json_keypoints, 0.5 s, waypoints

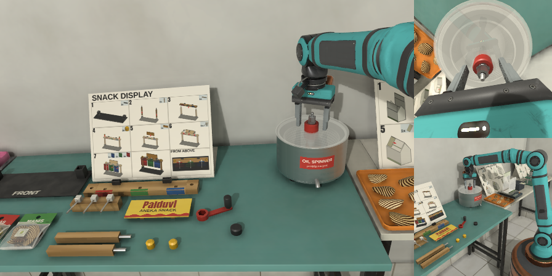R 736 -142 159, 0 0 -100, 75 66 0, 68. Camera -40 381 641, 85 -21 -48, -30 -95 -11
{"arm": {"points": [736.4, -141.4, 279.3, 703.2, -170.6, 159.3, 769.6, -112.4, 159.3]}}

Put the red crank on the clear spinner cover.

{"arm": {"points": [727.5, -109.2, 371.7, 699.6, -141.3, 251.6, 756.3, -77.7, 251.7]}}
